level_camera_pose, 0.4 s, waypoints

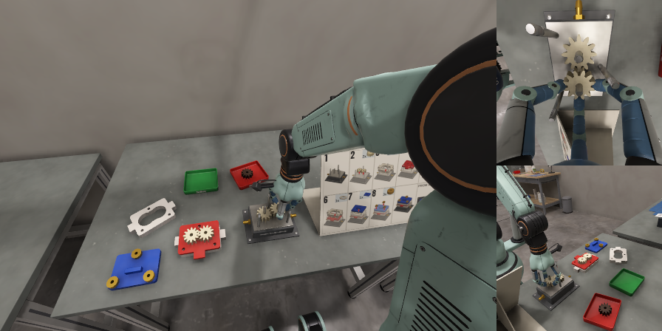R 109 536 355, -2 100 -1, 37 2 93, 32, tips 0 -31 147, 27 15 146, -9 5 146. Base. Camera 619, 0 70 71, 100 0 0
R527634339498600499537502593032t500500500i500500500m500500500 B500500500

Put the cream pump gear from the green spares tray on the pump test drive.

R527638339498600499537502593017t500511496i487492495m511492493
